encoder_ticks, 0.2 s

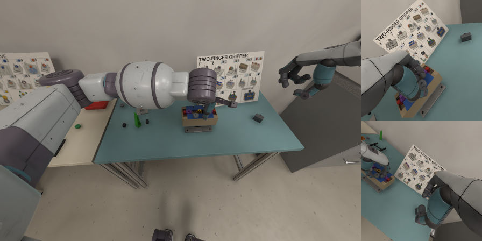R joints 124 77 -84 125 84 -67 25, 614 -299 299, 0 0 -100, 90 43 0, 13, tips 24 34 133, 26 82 135, 9 54 93. L joints 100 34 -82 126 42 -89 79, 616 -38 132, 1 -1 -100, -98 18 -1, 27, tips 22 -34 153, 33 -82 154, 9 -82 154. Torso joints 458. Base. Head 11 51. Camera 203 12 560, 62 12 -77, 18 -98 0
3454,2924,1095,3471,3007,1289,2337,13,24,34,133,26,82,135,9,54,93,3189,2433,1114,3479,2530,1037,2942,27,22,-34,153,33,-82,154,9,-82,154,458,0,0,2048,2169,2625

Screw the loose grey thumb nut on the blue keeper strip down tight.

3454,2924,1095,3471,3007,1290,2336,14,24,34,133,25,82,135,9,54,93,3192,2428,1111,3480,2526,1026,2947,27,22,-34,153,33,-82,154,9,-82,154,458,0,0,2048,2169,2625
